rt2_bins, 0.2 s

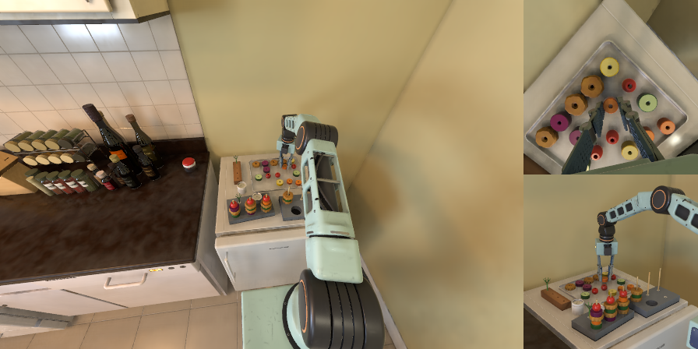R 720 -94 39, 6 -3 -100, -51 -86 0, 29. Base. Camera 1 125 718, 69 -8 -72, -12 -99 0

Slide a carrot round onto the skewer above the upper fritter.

0 113 130 147 128 128 128 209 128 128 128
